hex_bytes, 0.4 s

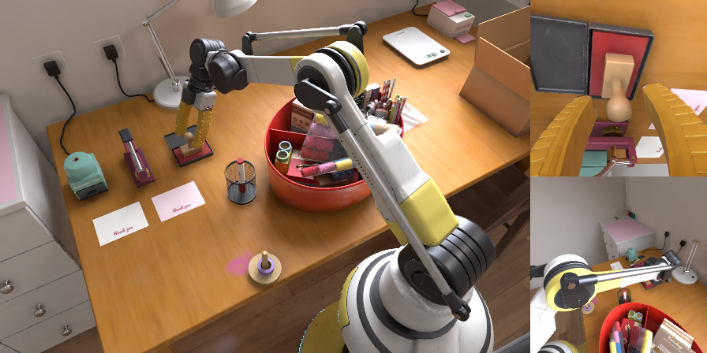R -226 803 772, -30 90 -32, 74 1 -67, 53. Camera 1617, 0 78 62, 100 0 0

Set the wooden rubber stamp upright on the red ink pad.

6C48015428008008002E2
